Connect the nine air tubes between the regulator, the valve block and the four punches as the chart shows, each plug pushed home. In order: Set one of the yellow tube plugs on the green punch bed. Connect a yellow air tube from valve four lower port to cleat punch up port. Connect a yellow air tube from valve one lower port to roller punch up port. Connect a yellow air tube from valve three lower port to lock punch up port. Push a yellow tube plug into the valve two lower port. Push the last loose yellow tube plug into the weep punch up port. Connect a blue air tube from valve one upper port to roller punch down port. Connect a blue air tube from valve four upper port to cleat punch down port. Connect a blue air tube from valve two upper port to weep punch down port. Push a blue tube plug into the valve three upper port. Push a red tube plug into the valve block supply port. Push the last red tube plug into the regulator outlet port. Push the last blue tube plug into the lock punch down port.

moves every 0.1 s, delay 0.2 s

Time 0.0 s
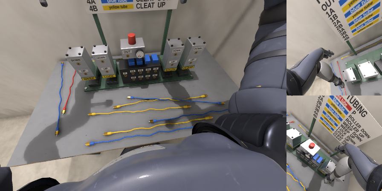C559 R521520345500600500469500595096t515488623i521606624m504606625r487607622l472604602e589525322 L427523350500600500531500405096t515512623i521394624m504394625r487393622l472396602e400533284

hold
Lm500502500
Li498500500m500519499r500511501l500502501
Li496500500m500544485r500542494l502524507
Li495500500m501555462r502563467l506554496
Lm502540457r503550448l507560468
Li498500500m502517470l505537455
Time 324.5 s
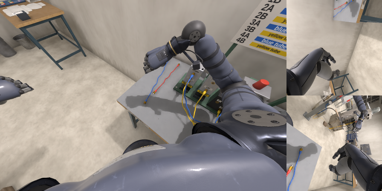C559 R509587338472587541417500444012t515528624i515566625m507544575r490540566l479539560e600588309 L379582300456571555422500437015t515474624i515433625m506457574r490460566l479461560e372561183

hold
hold
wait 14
R500497500 L500497500
R500491500e500491500 L500491500e500491500
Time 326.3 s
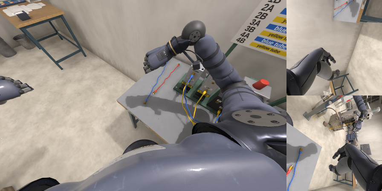C559 R509587338472587541417500444012t515528624i515566625m507544575r490540566l479539560e600588309 L379582300456571555422500437015t515474624i515433625m506457574r490460566l479461560e371561183

R500484500e500483499 L500484500e500483500
R500478500e500478500 L500478500e500478500
R500474499e499477502 L500474499e500478501
R500475500e499477502 L500474499e500478501
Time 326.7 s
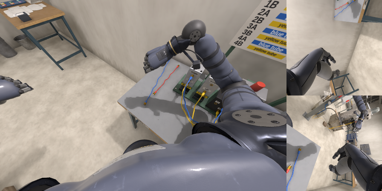C559 R509587338472587541417500444012t515528624i515566625m507544575r490540566l479539560e600588309 L379582300456571555422500437015t515474624i515433625m506457574r490460566l479461560e372561183

R500477500e500478501 L500477500e500478500
R500480500e500480500 L500480501e500479500
R501480500e500480500 L500480500e500480500
R500480500e500481500 L500480500e500481500
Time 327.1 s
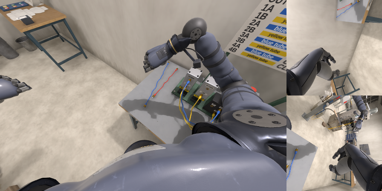C559 R508585338472587541417500444012t515528624i515566625m507544575r490540566l479539560e600588310 L379581300456571555422500437015t515474624i515433625m506457574r490460566l479461560e371561183

R500481500e500480499 L500481500e500481500
R500482500e501480498 L500482500e500479499
R500486500e502482497 L500486500e501480498
R500492500e501490498 L501493500e501488499
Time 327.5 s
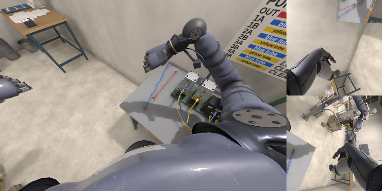C559 R508586338472587541417500444012t515528624i515566625m507544575r490540566l479539560e600588310 L379581300456571555422500437015t515474624i515433625m506457574r490460566l479461560e371562184

hold
R500500500 L500500500
hold
hold
